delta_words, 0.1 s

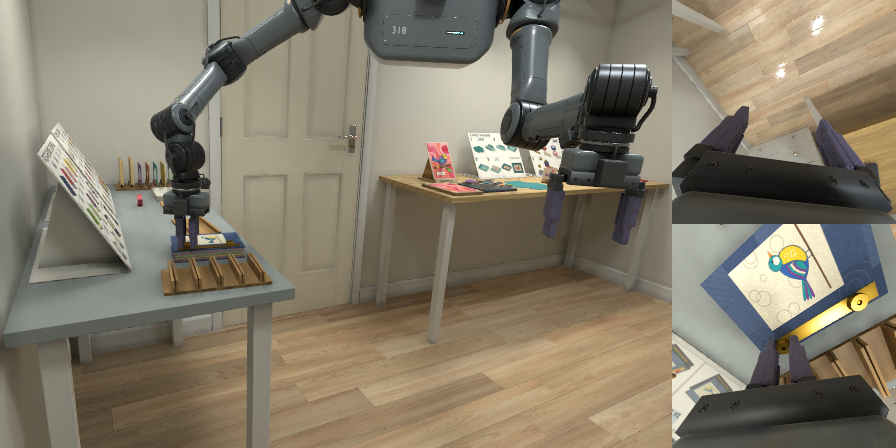R -340 350 1021, 0 100 0, 100 0 -2, 18. L 393 169 650, 0 100 0, 99 0 -11, 94. Base. Camera 397, 2 27 96, 100 -6 0

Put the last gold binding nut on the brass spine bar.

R right 1 down 2 cw 23 close 18 L right 0 B500500500
